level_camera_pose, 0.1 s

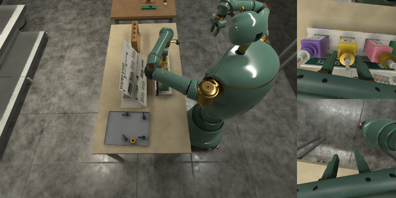R 462 849 983, 0 100 0, 41 0 -91, 40. L 90 923 822, 0 100 0, -14 0 -99, 47. Base. Camera 1071, -3 89 45, 100 3 0
R616712496500600500541500409040 L523731456500600500486500401047 B500500500

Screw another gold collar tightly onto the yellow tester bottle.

L523731456500600500530500405047
